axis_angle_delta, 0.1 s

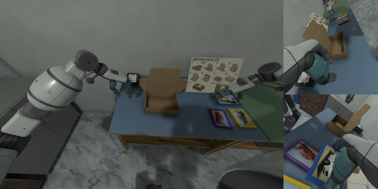R 469 -712 109, -1 0 -100, 28 96 -1, 119, tips 22 -25 145, 30 140 147, 6 140 148. L 609 11 215, 0 -1 -100, -10 100 -1, 34, tips 21 -31 153, 30 -85 155, 6 -85 154. Base. Head -13 48. Camera 189 -17 646, 65 -15 -75, -23 -97 0

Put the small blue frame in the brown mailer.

right position: 1.2 5.8 0.0; rotation: 0.92 -0.30 -0.26 0.8; thumb: 0.0 2.7 0.7; index: -0.1 -2.3 0.6; middle: 0.0 -1.0 0.2
left position: 0.0 0.0 0.0; gripper: 3.4; thumb: 0.0 0.0 0.0; index: 0.0 0.1 0.0; middle: 0.0 0.0 0.0
base: 0.0 0.0 0.0
head: 0.1 -0.1
